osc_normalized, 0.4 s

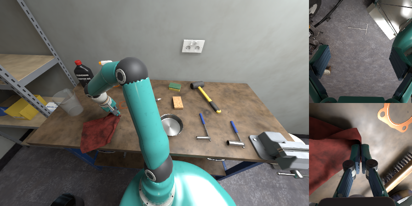R 336 -500 40, -17 -21 -96, -61 -74 27, 2. L 400 220 197, 0 0 -100, -71 -71 0, 96. Camera 66 -80 595, 5 -68 -73, -100 -7 0

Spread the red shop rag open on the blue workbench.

[-0.227, -0.001, -0.053, -0.030, 0.012, -0.146, 1.00, 0.000, 0.000, 0.000, 0.000, 0.000, 0.000, -1.00]
